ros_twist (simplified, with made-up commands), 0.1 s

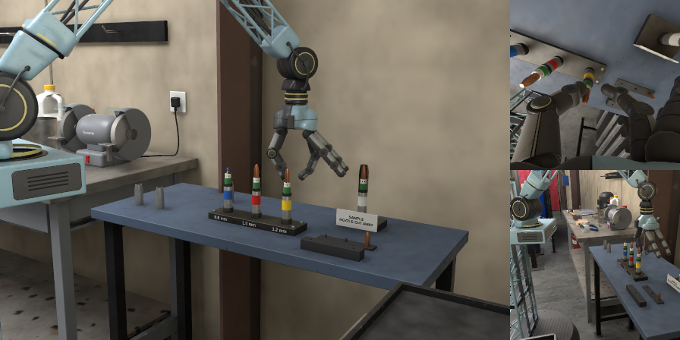R 694 -242 157, -1 0 -100, 50 -87 0, 23, tips 0 -26 177, 30 125 157, 0 20 178, -30 124 157. Camera -339 -1160 449, 68 70 -20, 72 -69 0

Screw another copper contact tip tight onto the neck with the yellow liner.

twist: {linear: {x: -0.078, y: 0.054, z: -0.003}, angular: {x: 0.00, y: 0.00, z: 0.00}}
gripper: {position: 0.019}
thumb: {thumb_x: 0.000, thumb_y: 0.000, thumb_z: 0.000}
index: {index_x: 0.000, index_y: 0.000, index_z: 0.000}
middle: {middle_x: 0.000, middle_y: 0.000, middle_z: 0.000}
ring: {ring_x: 0.000, ring_y: 0.000, ring_z: 0.000}
